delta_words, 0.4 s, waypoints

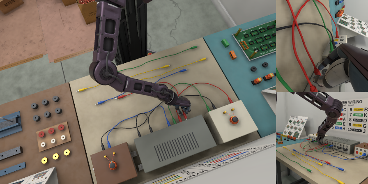R 179 924 239, 21 79 -58, 94 0 34, 5, tips 12 26 105, 13 53 106, 6 35 60, -8 34 52, -18 33 48. Base. Camera 965, -5 93 36, 100 5 0

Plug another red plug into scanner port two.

R left 3 down 4 away 7 tipaway 0 open 1t500500500i500500500m500501502r500499503l501500502 B500500500
